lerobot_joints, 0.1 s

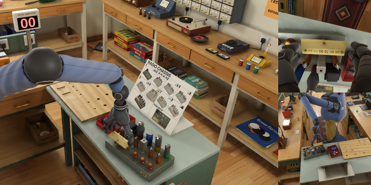R joints 41 137 -71 115 -57 23 32, 170 -855 104, 1 -1 -100, 65 76 0, 146, tips 0 -85 176, 15 83 178, -15 84 178. Torso joints 606. Base. Camera -1025 -982 1127, 85 3 -53, 8 -99 6
{"j1.pos": 40.6, "j2.pos": 137.2, "j3.pos": -71.0, "j4.pos": 115.2, "j5.pos": -57.3, "j6.pos": 22.5, "j7.pos": 32.0, "grip.pos": 96, "thumb_x.pos": 0.0, "thumb_y.pos": -85.2, "thumb_z.pos": 176.2, "index_x.pos": 15.2, "index_y.pos": 83.5, "index_z.pos": 178.1, "middle_x.pos": -15.2, "middle_y.pos": 83.5, "middle_z.pos": 178.1, "t1.pos": 605.8, "forward.pos": 0.0, "left.pos": 0.0, "turn_left.pos": 0.0}

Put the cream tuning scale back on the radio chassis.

{"j1.pos": 39.8, "j2.pos": 139.7, "j3.pos": -68.0, "j4.pos": 115.4, "j5.pos": -59.0, "j6.pos": 25.6, "j7.pos": 31.5, "grip.pos": 96, "thumb_x.pos": 0.0, "thumb_y.pos": -85.4, "thumb_z.pos": 176.5, "index_x.pos": 15.2, "index_y.pos": 83.1, "index_z.pos": 178.2, "middle_x.pos": -15.2, "middle_y.pos": 83.2, "middle_z.pos": 178.2, "t1.pos": 605.9, "forward.pos": 0.0, "left.pos": 0.0, "turn_left.pos": 0.0}
